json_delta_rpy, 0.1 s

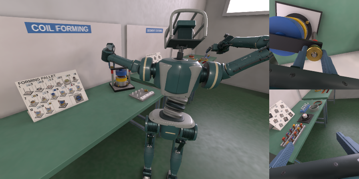R 403 -321 444, 89 0 -47, 1 -100 0, 110. L 369 619 244, 0 -2 -100, -59 80 -1, 35. Base. Camera -817 103 599, 88 20 -43, 23 -97 2

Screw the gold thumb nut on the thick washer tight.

{"left": {"rotation": {"roll": 0.0, "pitch": -0.1, "yaw": -0.6}, "grip": 0.20}}
